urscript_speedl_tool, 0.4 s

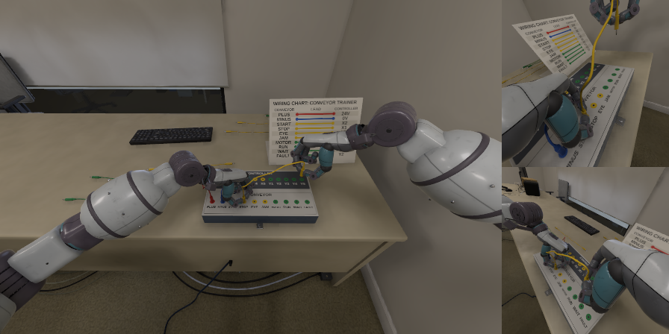R 157 415 389, -30 93 -20, -56 0 83, 0, tips 24 43 133, 27 69 135, 9 56 78. L -25 565 393, 30 93 -21, -66 4 -75, 2, tips 25 -40 133, 28 -71 136, 9 -55 79. Base. Head 0 45. Camera 628, 0 71 71, 100 0 0

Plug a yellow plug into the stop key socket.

speedl(in_tool([0.000, 0.000, 0.000, 0.00, 0.00, 0.00]), a=5) # right
rq_move(255) # right
set_thumb([0.000, 0.000, 0.000]) # right
set_index([0.000, 0.000, 0.000]) # right
set_middle([0.000, 0.000, 0.000]) # right
speedl(in_tool([0.000, 0.000, 0.000, 0.00, 0.00, 0.00]), a=5) # left
rq_move(226) # left
set_thumb([-0.003, 0.009, 0.000]) # left
set_index([-0.005, -0.021, -0.002]) # left
set_middle([0.000, 0.001, 0.028]) # left
set_base([0.000, 0.000, 0.000])
set_head([0.00, 0.00])
